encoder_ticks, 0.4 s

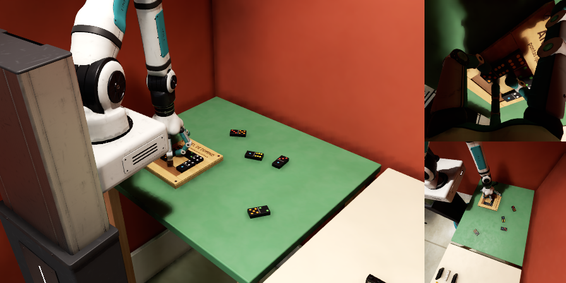R joints -20 36 138 0 7 117, 362 113 787, -1 0 -100, -11 -99 0, 36, tips 0 -25 132, 111 -36 131, 16 22 133, -14 21 133, -102 -33 138. Torso joints 705. Base. Camera -406 -719 1535, 65 55 -53, 63 -78 -3
1815,2454,3614,2044,2128,3381,36,0,-25,132,111,-36,131,16,22,133,-14,21,133,-102,-33,138,705,0,0,2048

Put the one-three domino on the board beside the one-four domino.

1816,2420,3624,2046,2153,3379,36,0,-26,132,113,-37,129,15,21,133,-15,21,133,-112,-37,129,705,0,0,2048
